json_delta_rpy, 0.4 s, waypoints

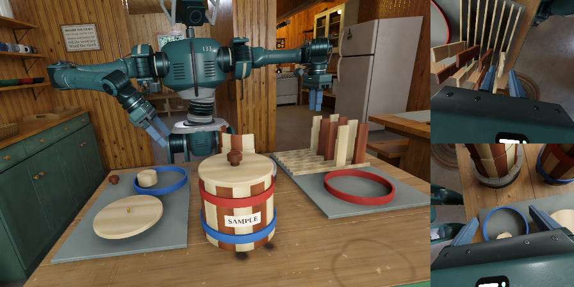R 441 -118 171, 0 55 -84, 100 1 0, 110. L 326 433 194, 0 -1 -100, -100 -6 0, 28. Base. Camera 1155 -17 372, -95 7 -32, 10 99 -8

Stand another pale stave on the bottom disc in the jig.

{"right": {"position": {"x": 0.2, "y": 0.0, "z": -0.1}}, "left": {"position": {"x": -2.4, "y": 15.0, "z": -40.1}, "rotation": {"roll": 0.8, "pitch": 0.1, "yaw": -2.4}}, "base": {"forward": 0.0, "left": -0.2, "turn_left": 0.0}}
